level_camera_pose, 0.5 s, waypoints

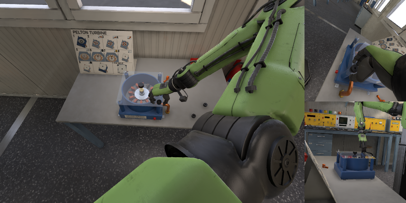R 35 572 365, 0 100 0, -97 0 24, 40, tips 15 19 125, 24 74 125, 6 73 125, -10 40 66. Base. Head -37 57. Camera 743, 0 84 54, 100 0 0
R509643341500600500403500524040t500500500i500500500m500500500r500500500 B500500500 E500500

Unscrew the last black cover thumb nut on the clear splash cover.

R509642341505600493435508575040
